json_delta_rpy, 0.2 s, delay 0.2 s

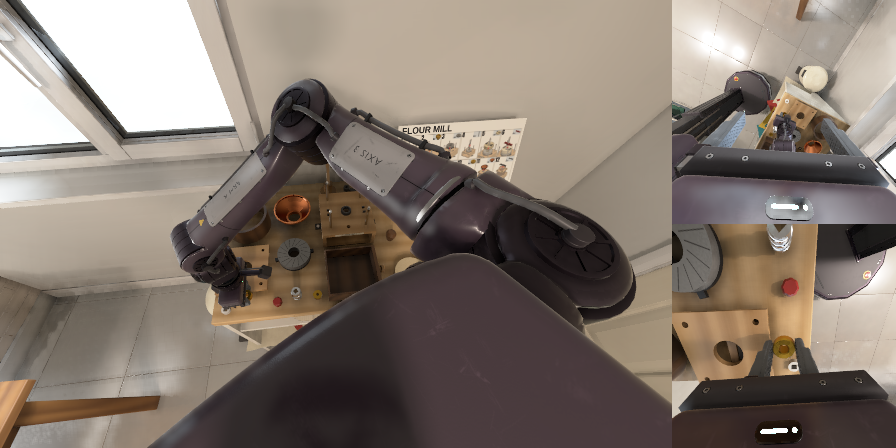R 427 17 59, 0 0 -100, -87 49 0, 31. L 443 223 522, 0 -1 -100, 98 -17 0, 110. Base. Head -39 56. Camera 112 -41 719, 43 -35 -83, -63 -78 0

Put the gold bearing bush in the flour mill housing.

{"right": {"position": {"x": 4.3, "y": -43.0, "z": 20.0}, "grip": 0.17}, "left": {"position": {"x": 0.0, "y": -0.5, "z": 0.1}}}
